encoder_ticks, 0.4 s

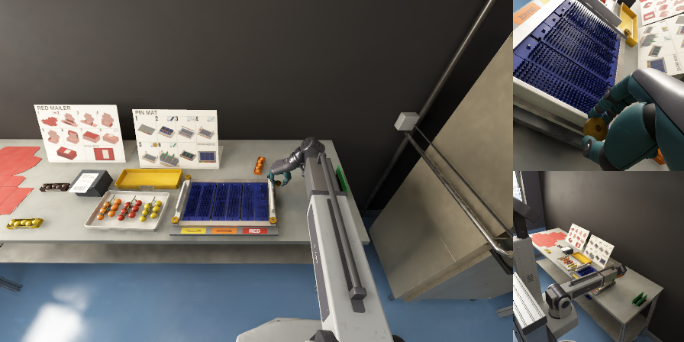R joints 2 86 135 37 -83 -86, 664 94 110, -1 0 -100, 15 99 0, 20, tips 16 31 121, 23 65 122, 6 67 122, -8 28 70, -17 29 63. Torso joints 701. Base. Head 1 46. Camera 35 173 832, 70 2 -72, 3 -100 0
2069,3029,135,2469,1100,1064,20,16,31,121,23,65,122,6,67,122,-8,28,70,-17,29,63,701,0,0,2048,2064,2570

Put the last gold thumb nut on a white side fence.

2069,3030,134,2469,1100,1064,5,17,52,112,22,54,119,6,57,118,-8,28,67,-16,30,65,701,81,24,2047,2066,2570
